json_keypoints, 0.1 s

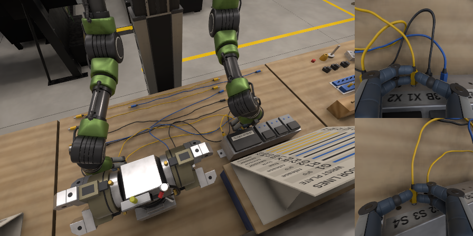R 496 -360 35, -6 35 -93, -5 93 35, 4, tips 0 -11 128, 12 9 130, -12 11 131. L 502 189 36, -7 4 -100, 11 99 4, 4, tips 0 10 127, 12 -10 130, -12 -12 132. Base. Camera 756 -206 691, -52 18 -84, 35 94 -1
{"right": {"points": [503.1, -402.3, 147.0, 496.2, -371.3, 30.7, 495.1, -349.2, 39.0], "thumb": [0.0, -10.8, 128.3], "index": [11.5, 8.5, 130.4], "middle": [-11.5, 11.3, 130.8]}, "left": {"points": [510.0, 183.4, 155.2, 503.2, 200.3, 36.0, 500.7, 176.8, 35.2], "thumb": [0.0, 9.9, 127.5], "index": [11.5, -10.1, 130.4], "middle": [-11.5, -11.6, 131.6]}, "base": [0.0, 0.0, 0.000]}

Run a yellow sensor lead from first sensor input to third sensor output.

{"right": {"points": [506.5, -402.9, 148.4, 500.2, -370.3, 32.7, 499.2, -351.6, 39.7], "thumb": [0.0, 0.2, 122.3], "index": [11.5, -3.4, 122.5], "middle": [-11.5, -5.6, 116.9]}, "left": {"points": [511.7, 183.2, 156.0, 505.1, 198.2, 36.7, 503.0, 178.3, 36.0], "thumb": [0.0, -3.2, 118.3], "index": [11.5, 3.6, 121.6], "middle": [-11.5, 3.2, 121.5]}}
